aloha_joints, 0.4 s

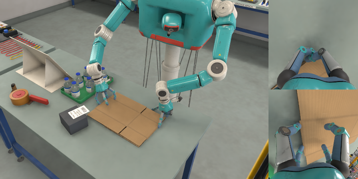R joints 33 30 -45 66 69 -63 -20, 466 -197 29, 2 41 -91, 75 60 28, 81, tips 0 -49 123, 46 0 124, 0 46 123, -50 0 123. L joints 43 23 -74 74 54 -84 -32, 364 170 8, -17 18 -97, 5 98 18, 70, tips 0 -19 97, -9 0 106, 0 -102 103, -101 0 104. Torso joints 643. Base. Camera 1311 533 969, -67 -42 -61, -54 84 1
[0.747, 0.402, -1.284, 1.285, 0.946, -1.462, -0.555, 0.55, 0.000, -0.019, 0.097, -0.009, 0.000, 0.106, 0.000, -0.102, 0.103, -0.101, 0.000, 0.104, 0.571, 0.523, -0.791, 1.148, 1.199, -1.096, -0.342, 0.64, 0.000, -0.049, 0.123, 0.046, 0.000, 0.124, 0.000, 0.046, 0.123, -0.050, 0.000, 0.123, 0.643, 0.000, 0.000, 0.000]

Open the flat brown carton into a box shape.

[0.719, 0.418, -1.300, 1.358, 0.939, -1.486, -0.522, 0.52, 0.000, -0.019, 0.098, -0.011, 0.000, 0.104, 0.000, -0.099, 0.105, -0.100, 0.000, 0.105, 0.517, 0.553, -0.798, 1.262, 1.171, -1.090, -0.281, 0.26, 0.000, -0.032, 0.121, 0.026, 0.000, 0.120, 0.000, 0.025, 0.120, -0.027, 0.000, 0.120, 0.643, 0.000, 0.000, 0.000]
